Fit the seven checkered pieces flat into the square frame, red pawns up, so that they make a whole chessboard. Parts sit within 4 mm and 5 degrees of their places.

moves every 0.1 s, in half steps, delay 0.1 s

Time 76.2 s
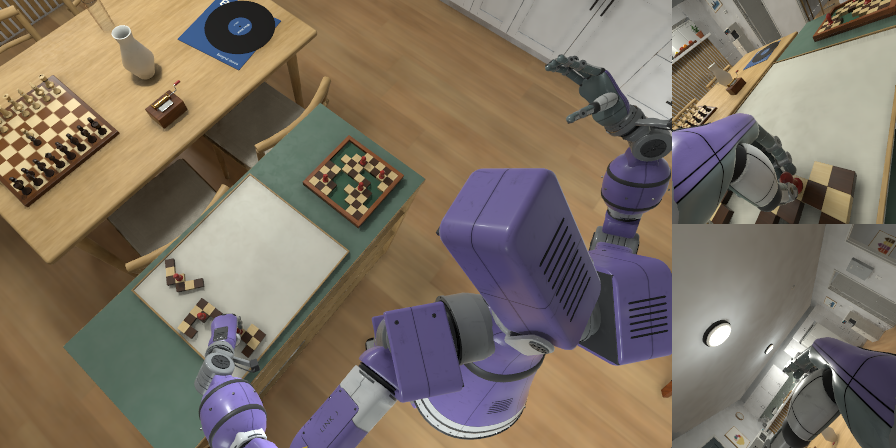C570 R617644374403484483487476596096t515488623i521606624m504606625r487607622e680721318 L441768271500600500520500402008t515465624i524442625m507442626r490462558e486681202

hold
L500494500
L500488500
L500474500
L500460500
L500450500
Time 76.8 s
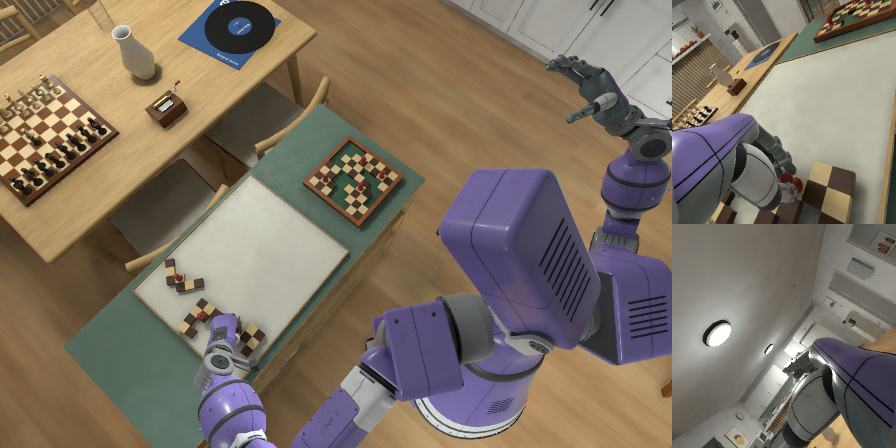C570 R617644374403484483487476596096t515488623i521606624m504606625r487607622e680721318 L440765271500600500520500402008t515465624i524442625m507442626r490462558e487678201

L500448500
L500456500
L500470500
L500484500
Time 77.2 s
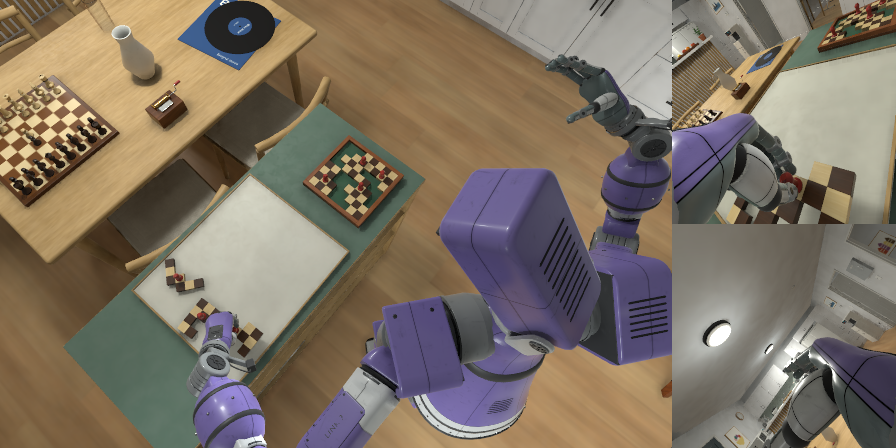C570 R617644374403484483487476596096t515488623i521606624m504606625r487607622e680721318 L440755271500600500520500402008t515465624i524442625m507442625r490462558e488673200

L500494500
hold
hold
L503496505
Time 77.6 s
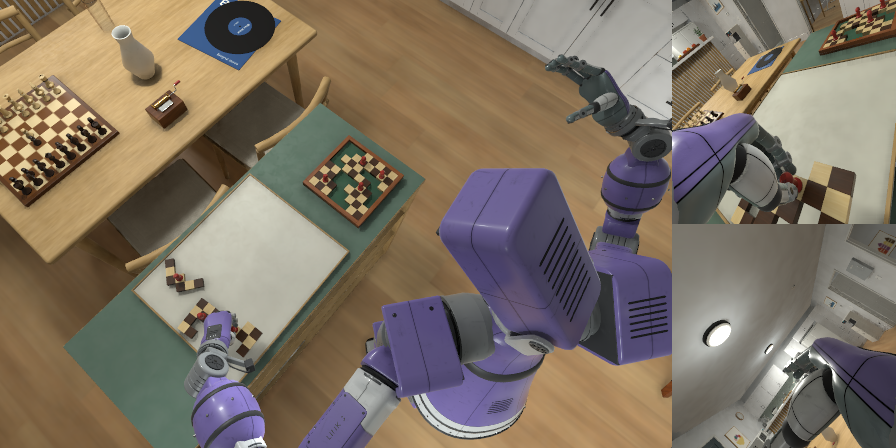C570 R617644374403484483487476596096t515488623i521606624m504606625r487607622e680721318 L441754271500600500520500402008t515465624i524442625m507442625r490462558e488672200

L509488513500496500500
L520480533498486501500
L529476550498480501500
L532484551500482500500
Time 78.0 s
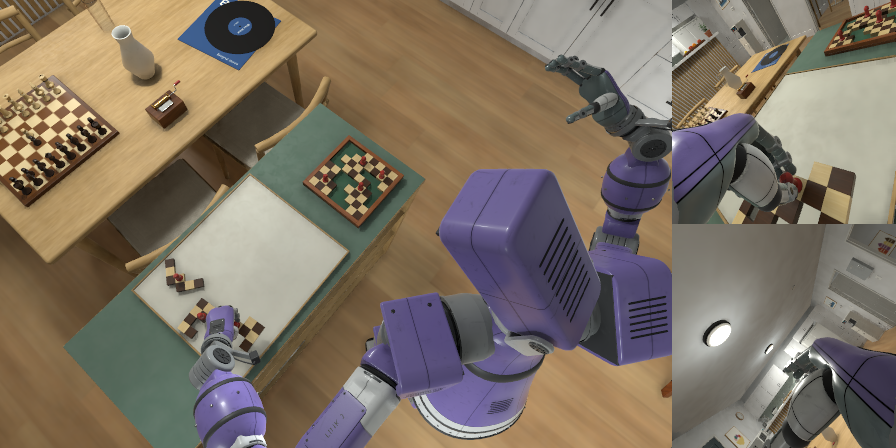C570 R617644374403484483487476596096t515488623i521606624m504606625r487607622e680721318 L444750277500600499528499404008t515465624i524442625m507443625r490462558e486663203

L525494541500484500500
L523500533501486497500e470440552
L525502534501488497500e479468536
L525500534502488499500e491506508
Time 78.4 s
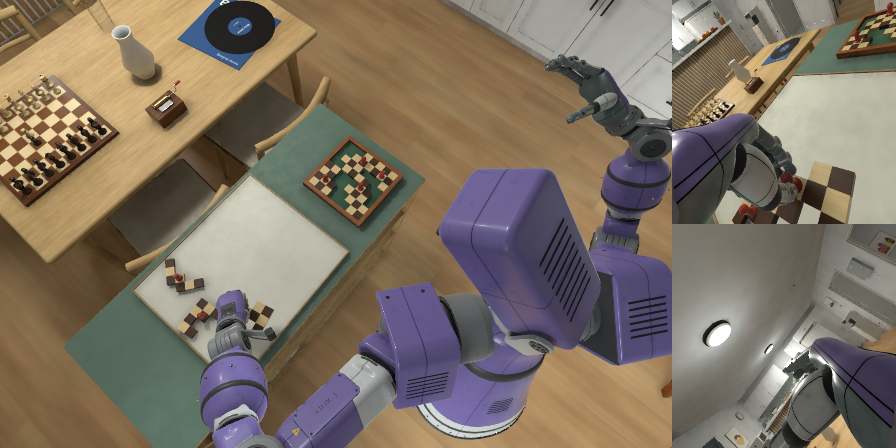C570 R617644374403484483487476596096t515488623i521606624m504606625r487607622e680721318 L449750284501600499537499407008t515465624i524442625m507442625r490462558e480652212

L525498536502486499500e501540484
L537500555499476498500e499582477
L550500580499468498500
L559498600500462500500
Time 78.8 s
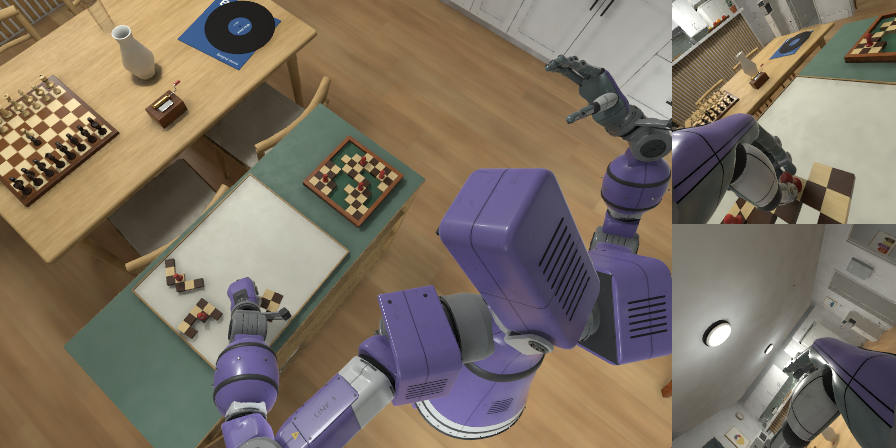C570 R617644373403484483487476596096t515488623i521606624m504606625r487607622e680721318 L457750295502600499550498414008t515465624i524442625m507443625r490462558e479665210

L561498604500460500500
L561498604500458500500
L563498603500460500500
L563498603500460500500
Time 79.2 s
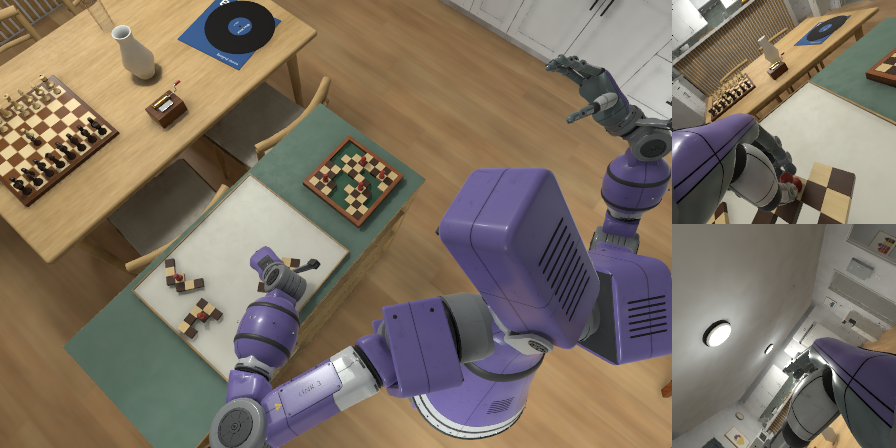C570 R617644374403484483487476596096t515488623i521606624m504606625r487607622e680721318 L470749317502600500573498431008t515465624i524442625m507443625r490462558e465677231

L562500601500460500500
L563500603502460499500
L563500603500460500500e499484694
L564500601500460500500
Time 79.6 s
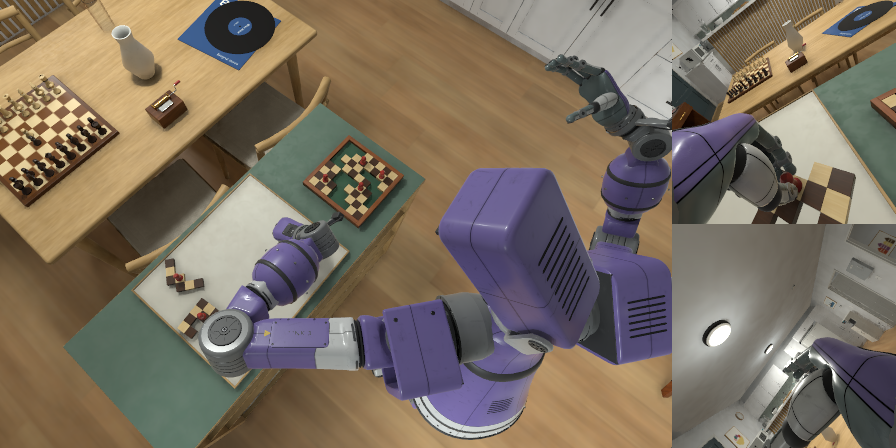C570 R617644374403484483487476596096t515488623i521606624m504606625r487607622e680721318 L482750337503600501589498455008t515465624i524442625m507443625r490462558e460676269

L563498600500462500500
L566500600501462497500
L567500602502462499500
L563500600502462499500
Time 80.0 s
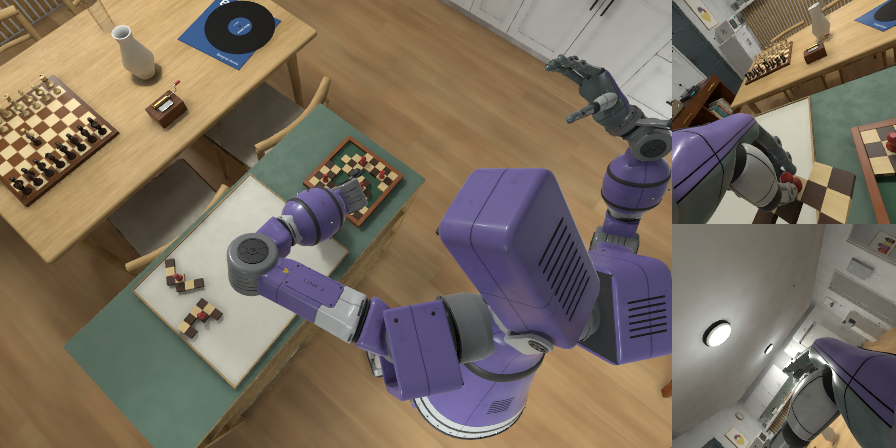C570 R617644374403484483487476596096t515488623i521606624m504606625r487607622e680721318 L495749358503600502598498481008t515465624i524442625m507443625r490462558e470675301

L563502600502462499500e586510611
L560502592502464499500e588510597
L551504579502470499500
L536516556500478500500
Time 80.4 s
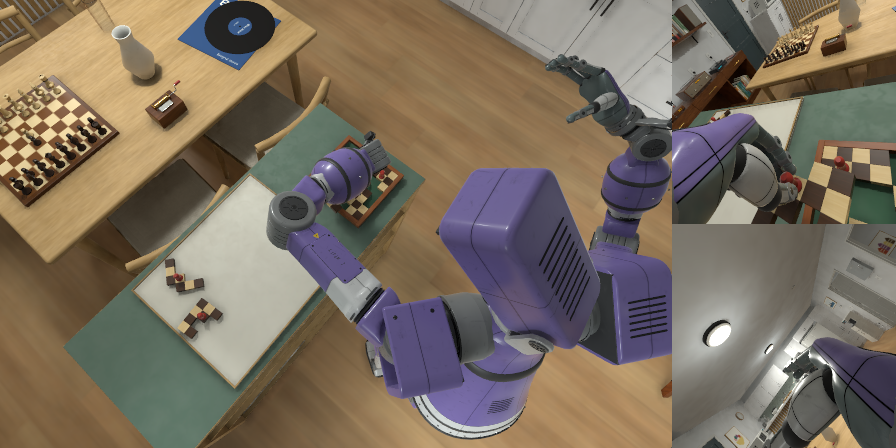C570 R617644374403484483487476596096t515488623i521606624m504606625r487607622e680721318 L507750377503600503600497506008t515465624i524442625m507443625r490462558e488678321

L521526534500486500500
L508536516503494501500
L503542505
L500542500
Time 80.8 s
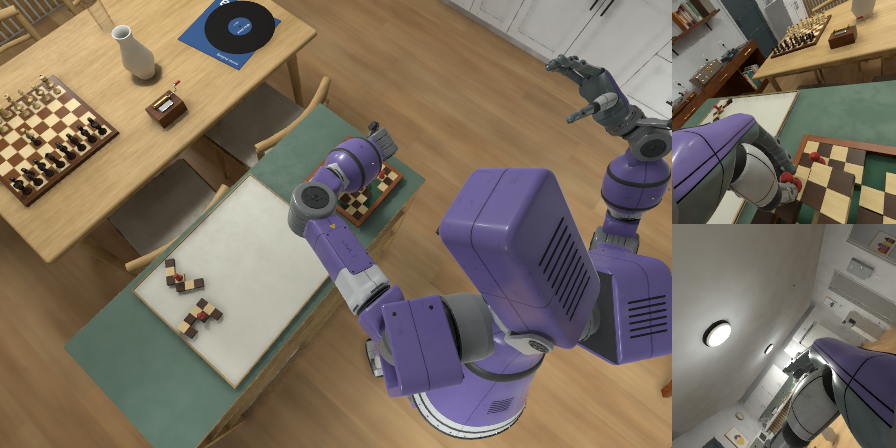C570 R617644374403484483487476596096t515488623i521606624m504606625r487607622e680721318 L510757382503600504599497513008t515465624i524442625m507443625r490462558e494683325

L499536498500500500500
L499522498
L499514498
L500504500
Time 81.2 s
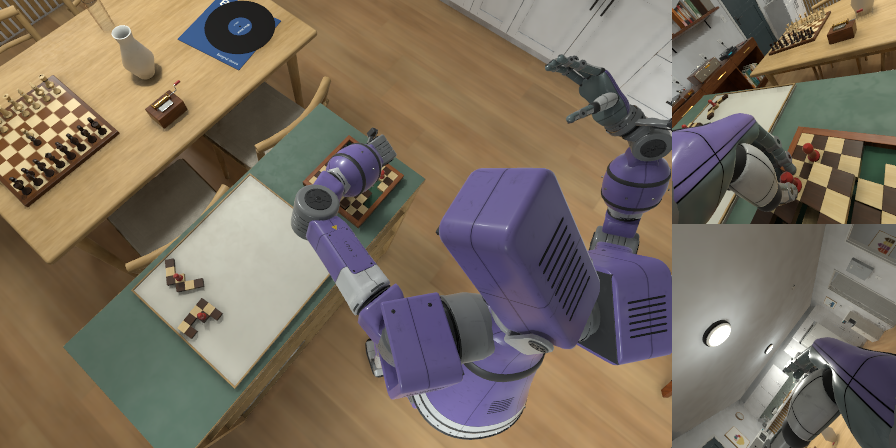C570 R617644374403484483487476596096t515488623i521606624m504606625r487607622e680721318 L510762381503600504599497513008t515465624i524442625m507443625r490462558e495686325

hold
hold
L500500500503500498500
L499502498508498497500
L498502497508498497500
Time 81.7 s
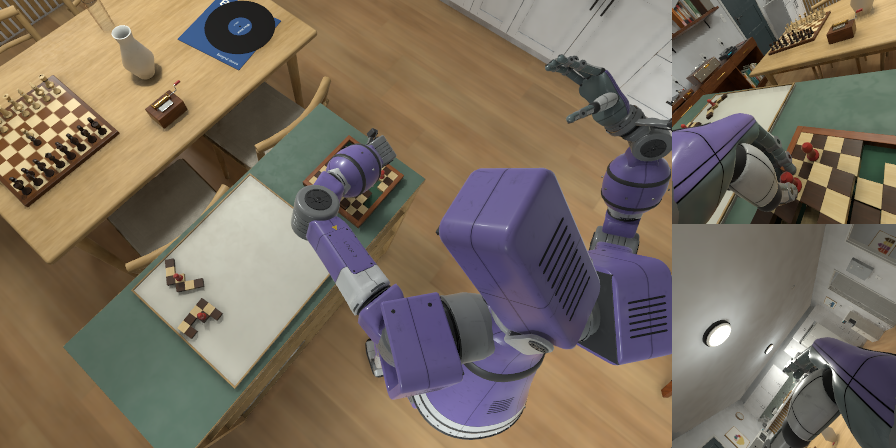C570 R617644374403484483487476596096t515488623i521606624m504606625r487607622e680721318 L510763381503600505599496513008t515465624i524442625m507443625r490462558e494686325

L499502498506498498500
L500500500503500498500
hold
hold
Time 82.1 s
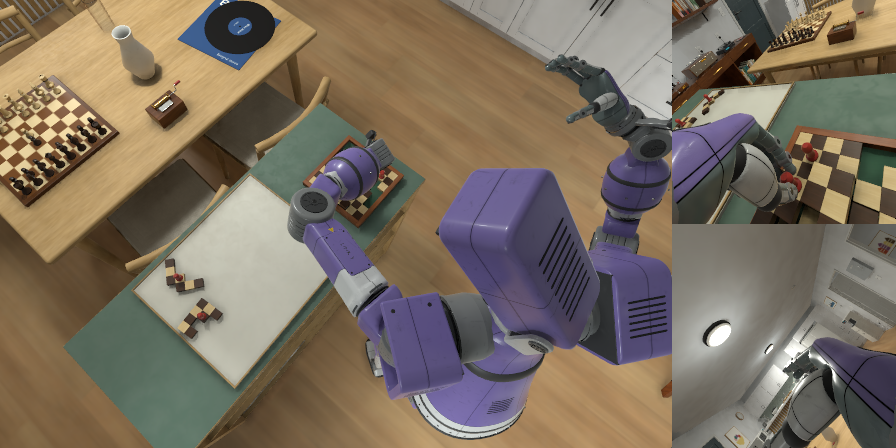C570 R617644374403484483487476596096t515488623i521606624m504606625r487607622e680721318 L510763381505599509599494513008t515465624i524442625m507443625r490462558e493687324

L500500500
hold
L500504500500498500500
L499508498
Le501498502
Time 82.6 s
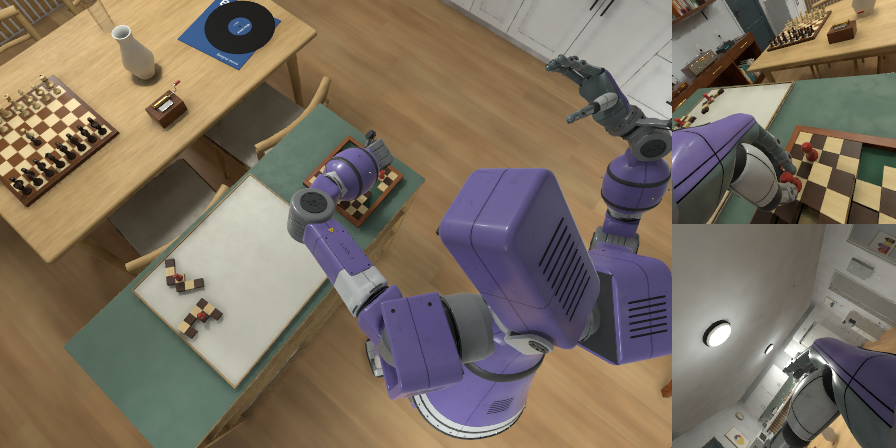C570 R617644374403484483487476596096t515488623i521606624m504606625r487607622e680721318 L510764381505599509599494514008t515465624i524442625m507443625r490462558e493687324

L500504500
L501504502
L500506500
L498508501
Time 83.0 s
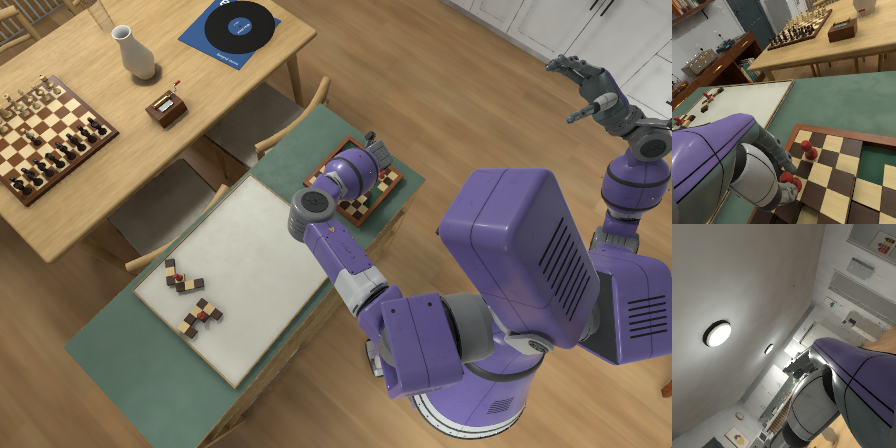C570 R617644374403484483487476596096t515488623i521606624m504606625r487607622e680721318 L510765381505599509599494514008t515465624i524442625m507443625r490462558e493687324

L498508501
L500510500
L500510500
L500508500
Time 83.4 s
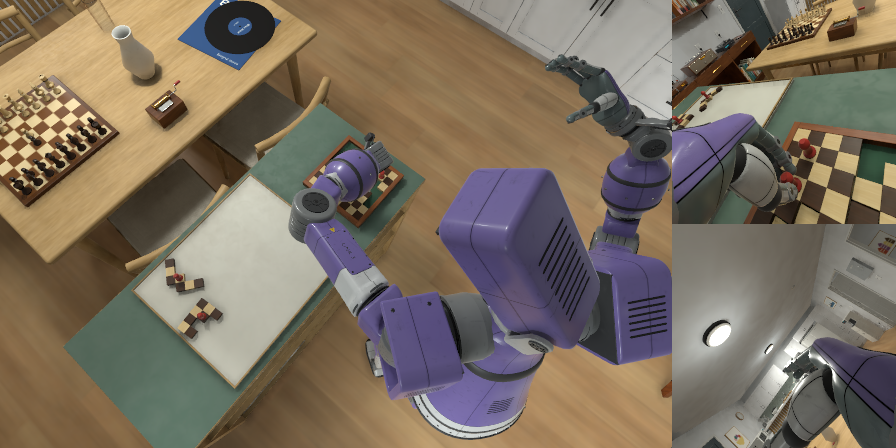C570 R617644374403484483487476596096t515488623i521606624m504606625r487607622e680721318 L510767381505599509599494514008t515465624i524442625m507443625r490462558e494688324

L500506500
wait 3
Lt500495499i499503499m500502499
Lt500501500i500501500m500501500
L502498499i500499500m500499500
L502496499t500501500i500498500m500498500
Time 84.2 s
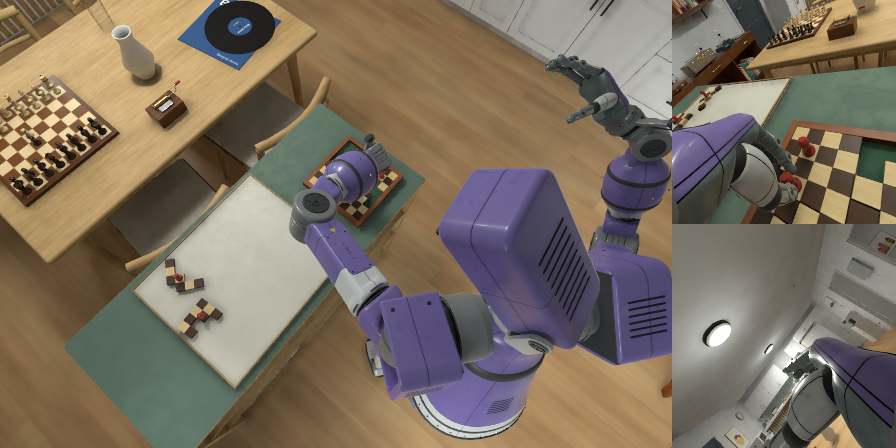C570 R617644374403484483487476596096t515488623i521606624m504606625r487607622e680721318 L510767381505599509599494514010t515467625i525441626m507442626r490462558e494689324

L500488500t500502500i500497500m500497500
L497480499t500503500i500497500m500497500
L496464498500498500500t500508500i500492500m500491500r500499503
L490450492r500499504
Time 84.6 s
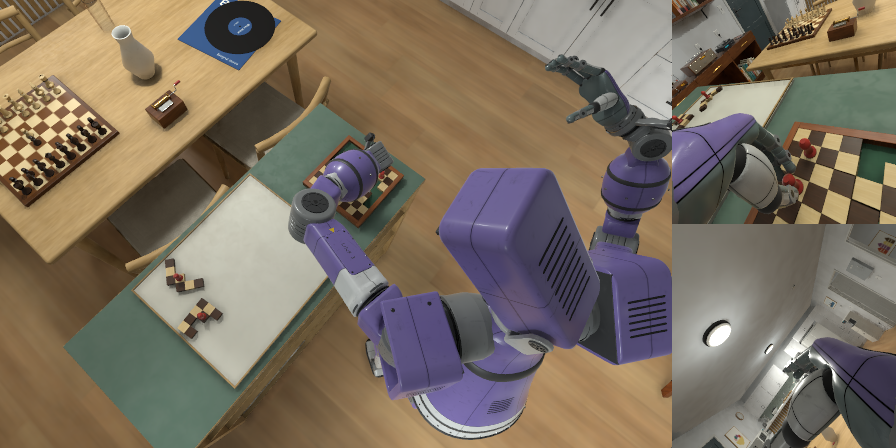C570 R617644374403484483487476596096t515488623i521606624m504606625r487607622e680721318 L510765381505599509599494514016t515469625i525438626m507439625r490462559e493687324

L470446481500496500500i499495500r500498506e468464481
L450450469500494500500e454464468
L428470455498492501500r500499503e444474453
L411488444496490501500e439486442
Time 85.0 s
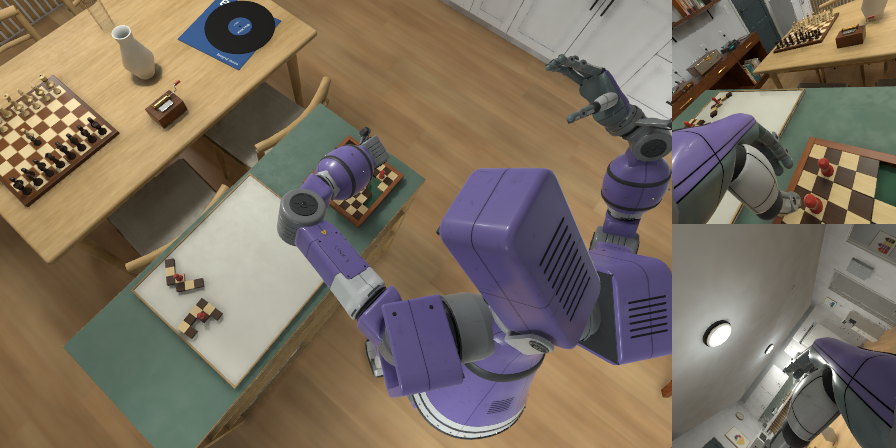C570 R617644374403484483487476596096t515488623i521606624m504606625r487607622e680721318 L503754377504599510598494518029t515475625i524431626m507431626r490460565e484680317

L402498438496488501500e440490434
L401500437498488501500e443492430
L401500437498488501500
L402500438496488501500
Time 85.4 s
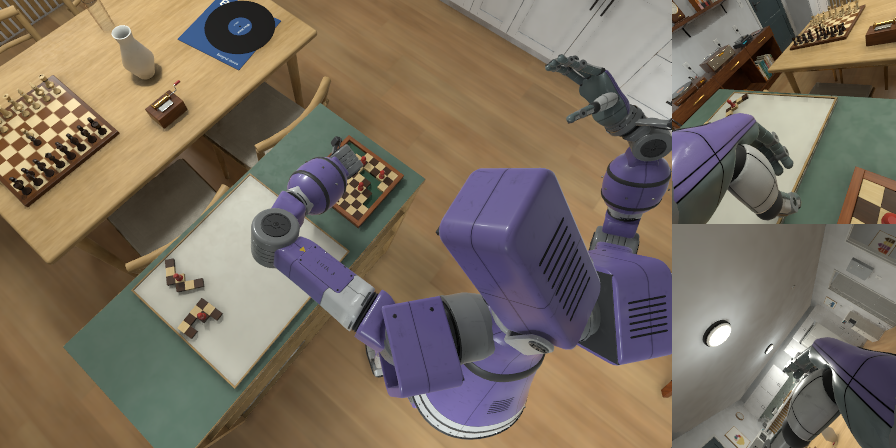C570 R617644374403484483487476596096t515488623i521606624m504606625r487607622e680721318 L483753364503600508597495525029t515475625i524431626m507431626r490460566e472678303

L401496439497488502500
L402500438497488502500
L404504437498488501500e471492433
L402502438498488501500
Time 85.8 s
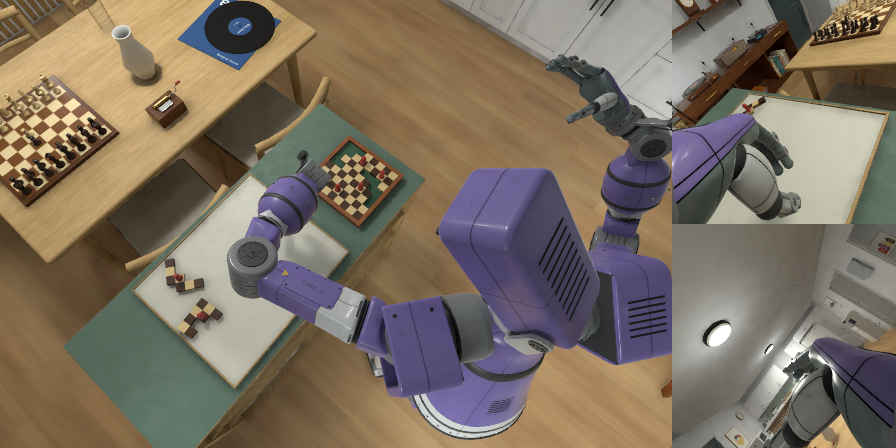C570 R617644374403484483487476596096t515488623i521606624m504606625r487607622e680721318 L463753351502600506594496534029t515475625i524431626m507431626r490460566e464678288

L402500438497488499500
L401500437496488501500
L402500438498488501500
L401500439498488501500
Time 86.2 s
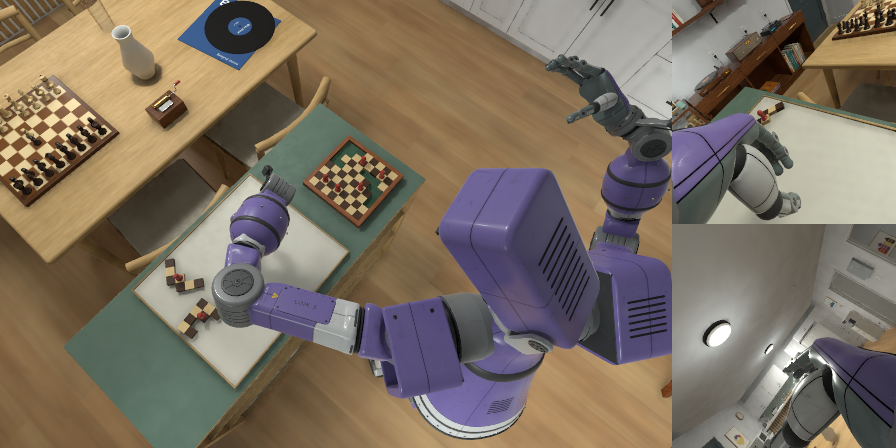C570 R617644374403484483487476596096t515488623i521606624m504606625r487607622e680721318 L443754338501600504591497542029t515475625i524431626m507431626r490460566e461677276

L399500438497488502500
L399502438497488502500
L401502439498488501500
L399502438498488501500
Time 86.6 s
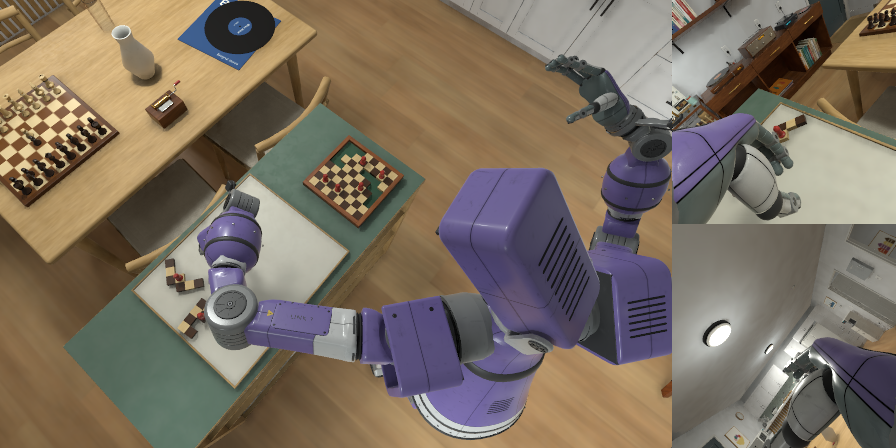C570 R617644374403484483487476596096t515488623i521606624m504606625r487607622e680721318 L422754326501600503587498549029t515475625i524431626m507431626r490460566e460678268

L402508438498488501500e499496496
L405514439498488501500e500500507
L416524448498490501500
L433536459497492502500
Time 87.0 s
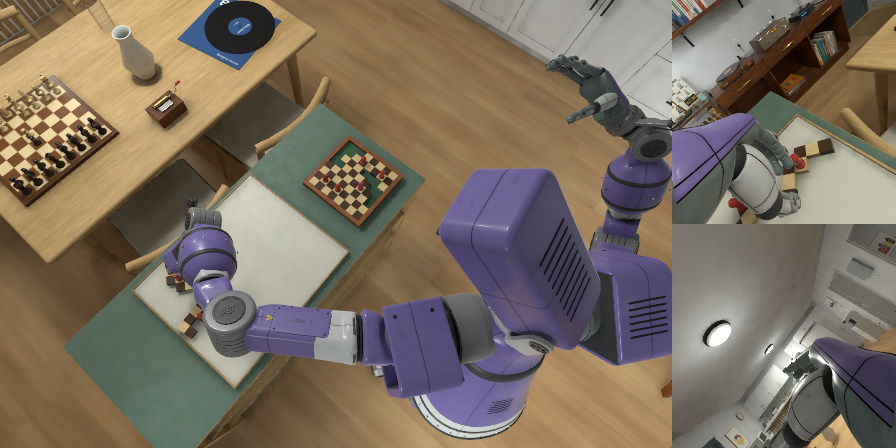C570 R617644374403484483487476596096t515488623i521606624m504606625r487607622e680721318 L402756313501600502582498557029t515475625i524431626m507431626r490460566e460678268

L456532474
L478520489
L492510496500498500500
hold
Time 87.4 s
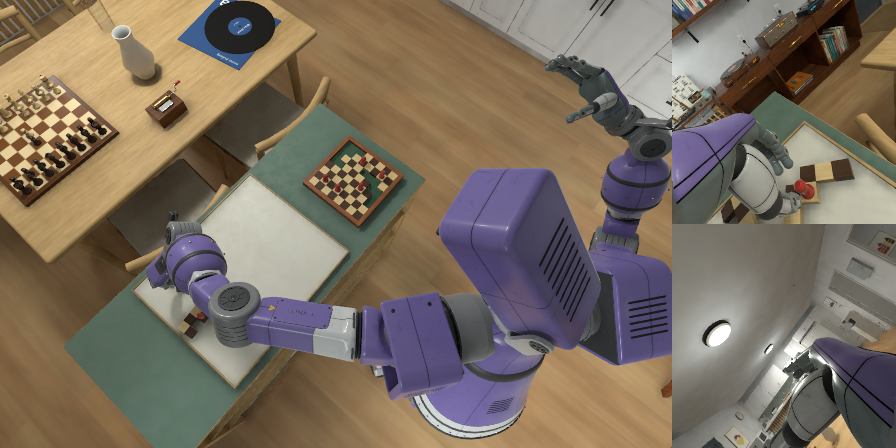C570 R617644374403484483487476596096t515488623i521606624m504606625r487607622e680721318 L394761308500600500581500559029t515475625i524431626m507431626r490460566e461681272

hold
hold
L501508502
L501516504498502501500
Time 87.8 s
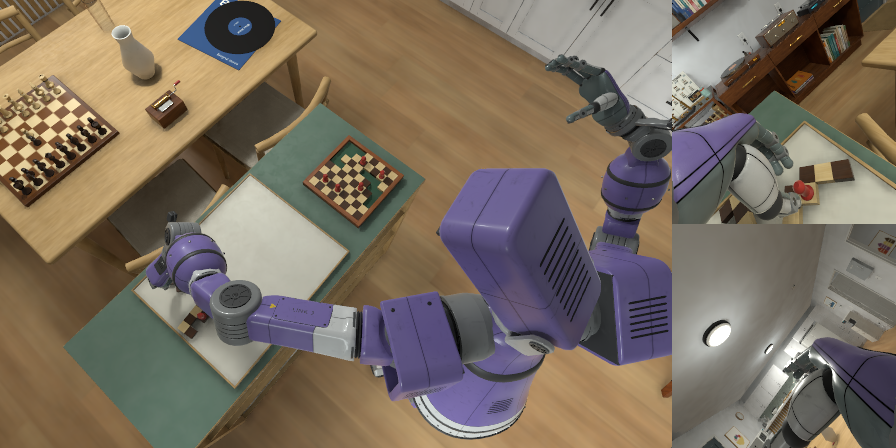C570 R617644374403484483487476596096t515488623i521606624m504606625r487607622e680721318 L394762308500600501580499559029t515475625i524431626m507431626r490460566e461681273

L502522506
L501524504
L499522503
L501516502
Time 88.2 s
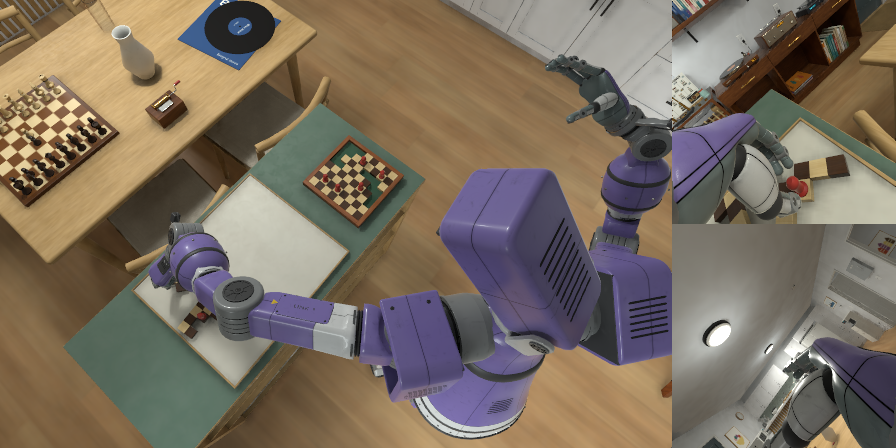C570 R617644374403484483487476596096t515488623i521606624m504606625r487607622e680721318 L394766309500600500581500559029t515475625i524431626m507431626r490460566e462684276

L501510502
hold
L500502500
hold
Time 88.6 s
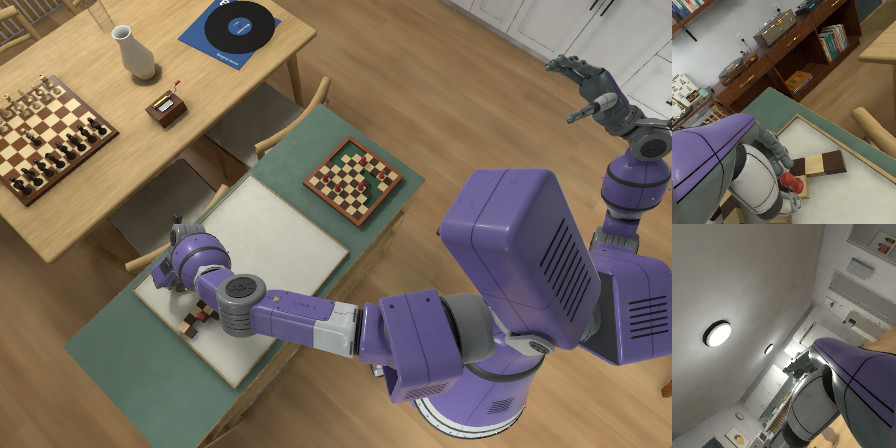C570 R617644374403484483487476596096t515488623i521606624m504606625r487607622e680721318 L394768309500600500581500559029t515475625i524431626m507431626r490460566e462684277

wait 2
Lt500494500i500506500m500506500
hold
Lt500494500i500506500m500506500
Lt500495500i500506500m500506500
Lt500495500i500506500m500506500
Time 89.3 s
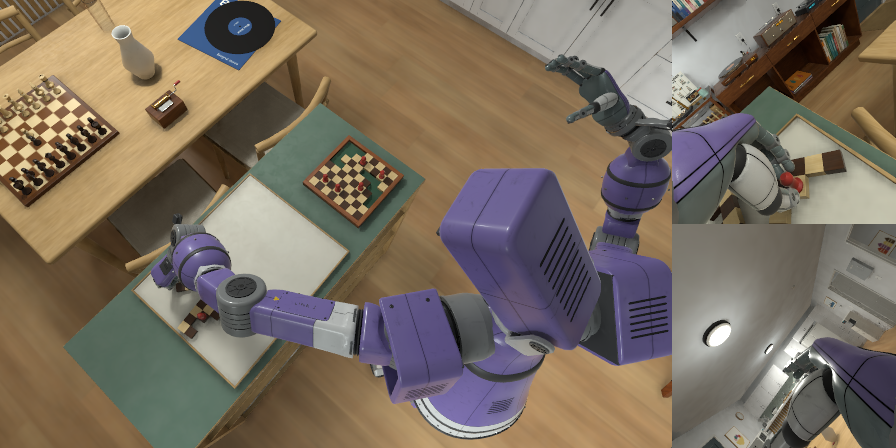C570 R617644374403484483487476596096t515488623i521606624m504606625r487607622e680721318 L394768309500600500581500559016t515469625i524438626m507438626r490460566e462684277

Lt500495500i500506500m500506500
Lt500499499i500503499m499502499
Lt500494498i499503498m499503498
Lt501489497i499504498m499504498r500500497
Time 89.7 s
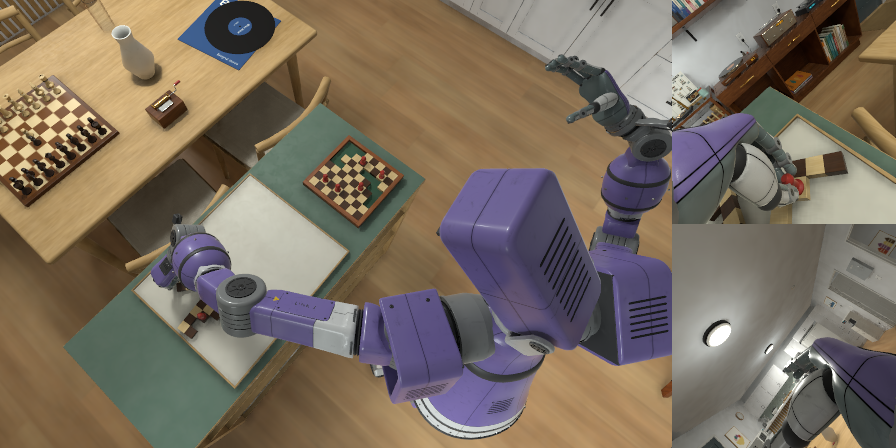C570 R617644374403484483487476596096t515488623i521606624m504606625r487607622e680721318 L394768309500600500581500559010t515468625i524442626m506442626r490460566e462684277

Lt501489497
Li499505499m500504498r500500497
Li499506498r500500497
hold
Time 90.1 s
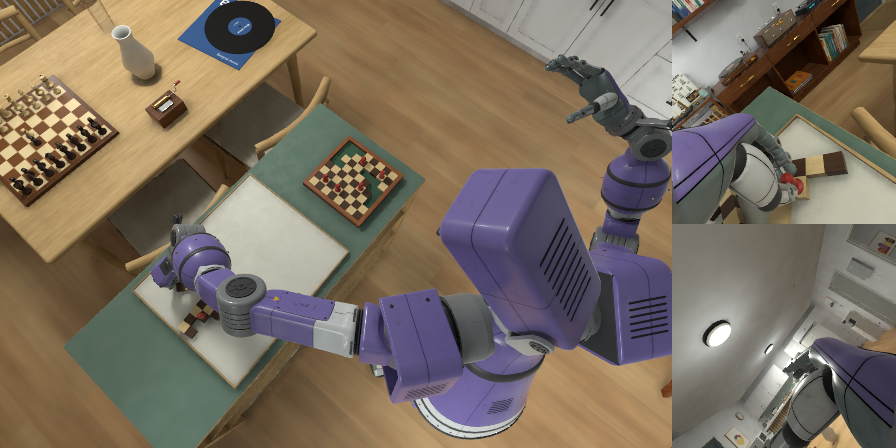C570 R617644374403484483487476596096t515488623i521606624m504606625r487607622e680721318 L394768309500600500581500559008t515465624i524442626m506443625r490460562e462684277

Lr500500497
hold
Li499504498r500502499
Lr500502499
